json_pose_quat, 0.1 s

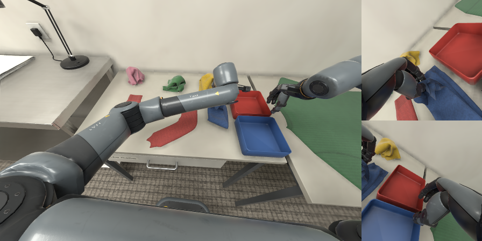R 540 -349 937, 1 0 -100, 98 -17 1, 42, tips 17 18 123, 26 76 125, 6 76 125, -15 76 121. L 615 -134 884, -1 1 -100, -99 15 1, 0, tips 16 -44 121, 25 -59 125, 6 -59 125, -13 -52 121. Base. Head 6 52. Camera 125 8 1314, 61 6 -79, 10 -99 0
{"right": {"position": [0.540, -0.349, 0.937], "rotation": [0.001, 0.766, 0.643, 0.003], "gripper": 0.042, "thumb": [0.017, 0.018, 0.123], "index": [0.026, 0.076, 0.125], "middle": [0.006, 0.076, 0.125], "ring": [-0.015, 0.076, 0.121]}, "left": {"position": [0.615, -0.134, 0.884], "rotation": [0.000, 0.653, -0.757, -0.005], "gripper": 0.000, "thumb": [0.016, -0.044, 0.121], "index": [0.025, -0.059, 0.125], "middle": [0.006, -0.059, 0.125], "ring": [-0.013, -0.052, 0.121]}, "base": [0.000, 0.000, 0.000], "head": [0.104, 0.908]}

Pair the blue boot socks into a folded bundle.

{"right": {"ring": [-0.015, 0.077, 0.121]}, "left": {"position": [0.626, -0.140, 0.872], "rotation": [-0.001, 0.673, -0.740, 0.001], "thumb": [0.022, -0.070, 0.106], "index": [0.023, -0.037, 0.115], "middle": [0.006, -0.047, 0.120], "ring": [-0.013, -0.053, 0.121]}, "head": [0.102, 0.907]}
